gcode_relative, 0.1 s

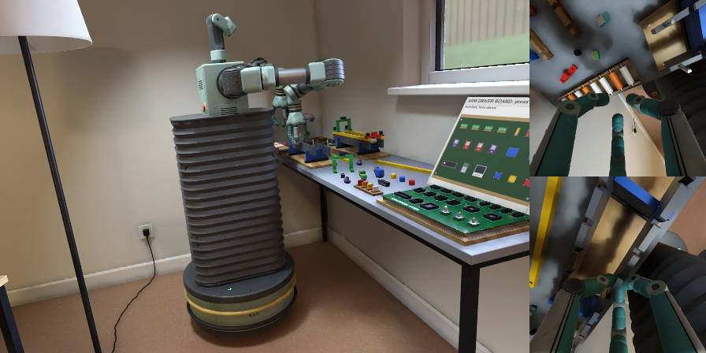R 345 -42 814, 3 -1 -100, -100 0 -3, 3, tips 0 -13 145, 5 6 143, -5 6 143. L 355 222 889, 0 19 -98, -1 -98 -19, 29, tips 0 23 147, 20 -11 146, -20 -11 146. Base. Camera -241 -1632 1093, 24 94 -24, 96 -27 -10

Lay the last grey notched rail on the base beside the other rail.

T1 G91 G1 X0.2 Y-0.5 Z-3.4 A0.0 B0.0 C0.0 S5.3
T1 M100 (thumb) 0.0 1.0 -0.1
T2 G91 G1 X0.0 Y0.0 Z0.0 A0.0 B0.0 C0.0 S29.2
